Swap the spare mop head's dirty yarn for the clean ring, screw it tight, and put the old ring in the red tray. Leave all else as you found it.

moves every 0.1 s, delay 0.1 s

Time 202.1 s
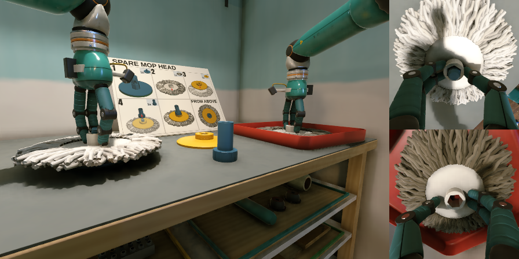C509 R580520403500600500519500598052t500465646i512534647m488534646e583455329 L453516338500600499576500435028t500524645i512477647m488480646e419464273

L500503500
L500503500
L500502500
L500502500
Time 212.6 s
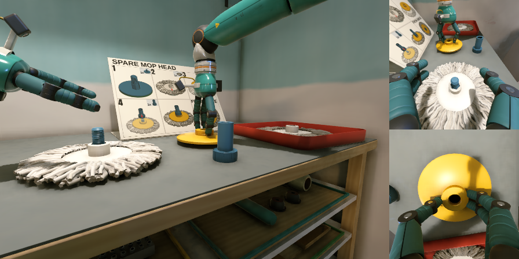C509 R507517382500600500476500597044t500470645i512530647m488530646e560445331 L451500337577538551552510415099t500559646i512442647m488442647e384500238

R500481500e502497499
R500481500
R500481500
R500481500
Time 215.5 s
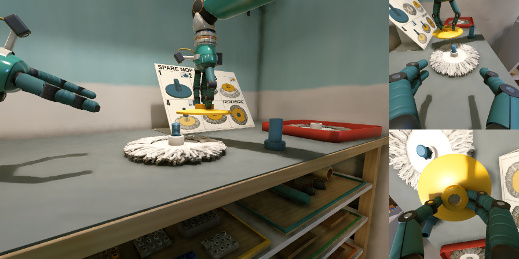C508 R506500379500600500475500597044t500470645i512530647m488530646e560441327 L450500334577538552552510415099t500559646i512442647m488442647e384500235

hold
R498500497
R495500494
R491500490
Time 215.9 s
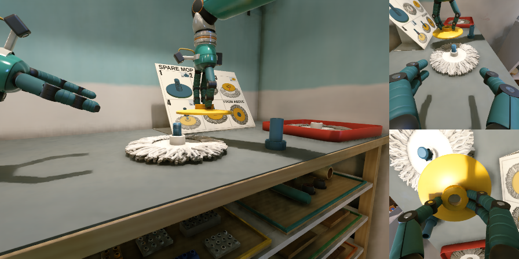C508 R506501379500600500475500597044t500470645i512530647m488530646e560441328 L451500334577538552552510415099t500559646i512442647m488442647e385499236

R489500488
R488500486
R487500484
R486500483
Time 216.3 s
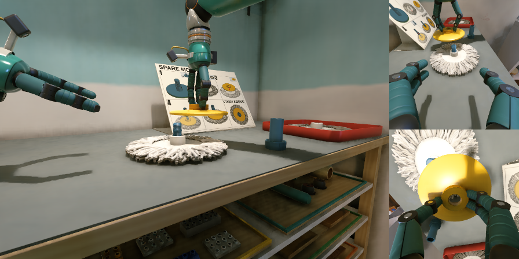C508 R501501373500600500475500597044t500470645i512530647m488530646e560439327 L451500334577538552552510415099t500559646i512442647m488442647e385500236

R486500483
R486501483
R486501483
R486501484
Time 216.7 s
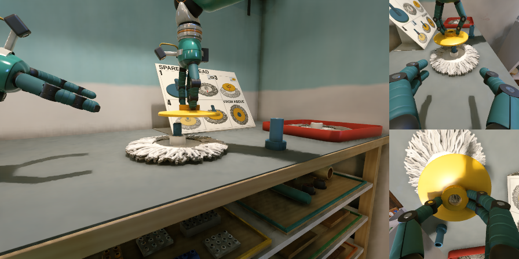C508 R495501366500600500475500597043t500470645i512530647m488530646e558438327 L451500334577538552552510415099t500559646i512442647m488442647e385500236

R487502485
R491505489
R495507493
R498508497
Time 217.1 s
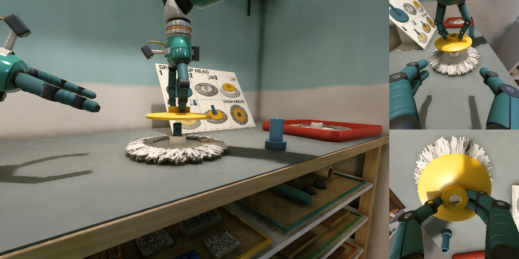C508 R490503360500600500475500597043t500470645i512530647m488530646e556437326 L451500334577538552552510415099t500559646i512442647m488442647e385500236

R499507499
hold
hold
hold
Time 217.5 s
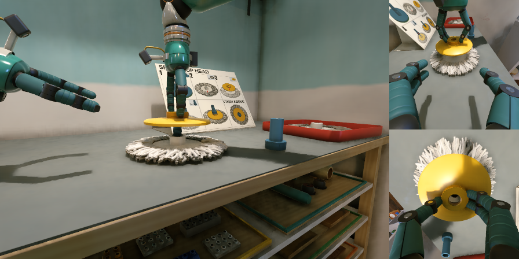C508 R490505360500600500475500597043t500470645i512530647m488530646e556438327 L451500334577538552552510415099t500559646i512442647m488442647e385499236

R501501500e502504502
R501503500
R500505500
R500504500
